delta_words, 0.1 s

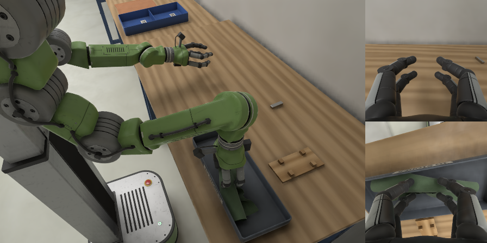R 80 594 342, 0 100 0, -17 0 98, 46, tips 18 -31 147, 18 31 147, -18 30 146, -18 -31 147. L 56 528 867, 92 26 31, 32 0 -95, 40, tips 18 28 147, 18 -28 147, -18 -28 147, -18 28 146. Base. Camera 1498, -6 73 68, 100 8 0

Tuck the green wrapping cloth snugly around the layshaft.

R left 3 down 2 near 1 ccw 2 open 1i500500500m500502501r500500500 L right 0 open 1t500500500i500500500m500500500r500500500 B500500500
